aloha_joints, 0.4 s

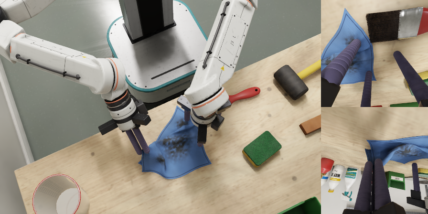R joints 112 67 78 109 53 75 142, 705 -322 974, 65 5 -76, -70 45 -56, 9. L joints 109 -14 66 35 -22 -108 80, 706 -140 928, 0 0 -100, 0 100 0, 84. Torso joints 603. Camera 980 -336 1958, -35 10 -93, 42 91 -5
[1.897, -0.249, 1.145, 0.613, -0.378, -1.884, 1.388, 0.72, 1.958, 1.166, 1.363, 1.910, 0.932, 1.310, 2.474, 0.07, 0.603]

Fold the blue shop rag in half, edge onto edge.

[1.887, -0.274, 1.142, 0.574, -0.370, -1.896, 1.384, 0.67, 1.957, 1.164, 1.362, 1.909, 0.932, 1.309, 2.475, 0.03, 0.603]
